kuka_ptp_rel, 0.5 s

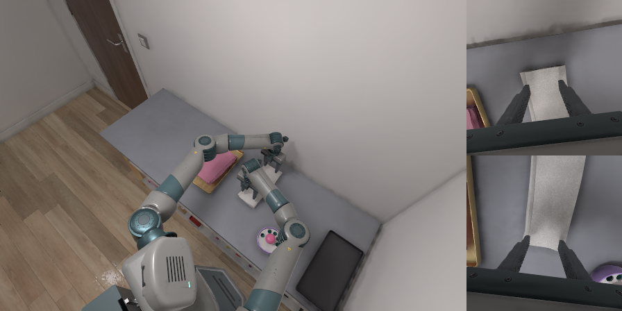R joints 81 -13 -90 68 -100 88 70, 561 222 74, 0 1 -100, 20 -98 -1, 64. L joints 81 30 -85 65 -99 85 47, 765 262 73, 5 1 -100, 20 -98 0, 64. Torso joints 699. Base. Camera 146 -182 1283, 34 44 -83, 77 -63 -1

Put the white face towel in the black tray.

R: PTP_REL {A1 -2.32, A2 -0.31, A3 -1.96, A4 -1.22, A5 -1.92, A6 -2.25, A7 -0.45}
L: PTP_REL {A1 -2.08, A2 -0.59, A3 -0.44, A4 -1.41, A5 -0.97, A6 -2.26, A7 -0.58}
